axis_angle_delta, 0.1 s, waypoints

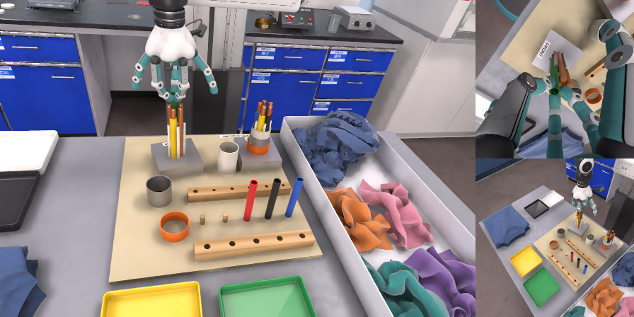R 360 -132 210, 0 3 -100, 98 -17 0, 11, tips 0 -13 146, 89 -29 145, 8 11 147, -8 12 146, -89 -29 145. Camera 995 -156 548, -74 23 -63, 21 97 11

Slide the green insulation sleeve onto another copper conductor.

position: 0.0 0.1 -0.4; rotation: -0.72 0.69 -0.05 0.4; gripper: 0.0; thumb: 0.0 0.7 -0.4; index: 0.0 0.0 0.0; middle: -0.3 -0.5 -0.3; ring: 0.4 -0.5 -0.3; little: 0.0 0.0 0.0
